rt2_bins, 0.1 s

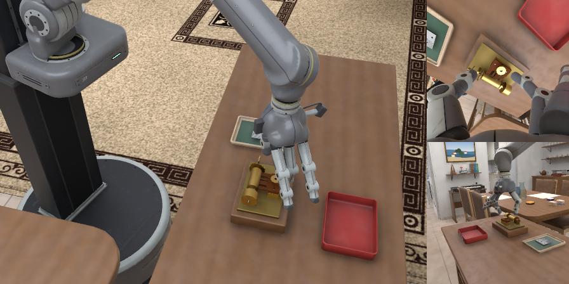R 718 16 124, 0 0 -100, 77 -64 0, 73, tips 0 -57 176, 30 124 157, 0 39 178, -30 124 157. Camera 977 -684 898, -38 61 -69, 85 53 0

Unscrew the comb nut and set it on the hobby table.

0 129 128 128 128 128 113 155 128 131 128 128 128 128 128 128 128 128 128 128
